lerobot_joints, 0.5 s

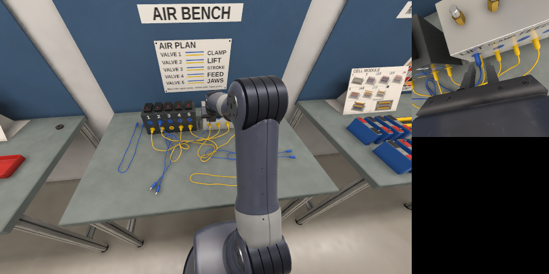R joints -5 38 77 -7 34 12, 664 43 125, 50 -2 -86, -4 -100 0, 26. Torso joints 480. Base. Camera 22 145 657, 69 -8 -72, -11 -99 0
{"j1.pos": -5.4, "j2.pos": 38.2, "j3.pos": 77.3, "j4.pos": -6.6, "j5.pos": 34.4, "j6.pos": 12.2, "grip.pos": 23, "t1.pos": 480.3, "forward.pos": 0.0, "left.pos": 0.0, "turn_left.pos": 0.0}

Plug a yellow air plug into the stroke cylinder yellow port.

{"j1.pos": -5.9, "j2.pos": 25.7, "j3.pos": 97.6, "j4.pos": -31.8, "j5.pos": 36.8, "j6.pos": 61.7, "grip.pos": 23, "t1.pos": 480.2, "forward.pos": 0.1, "left.pos": 0.1, "turn_left.pos": 0.0}
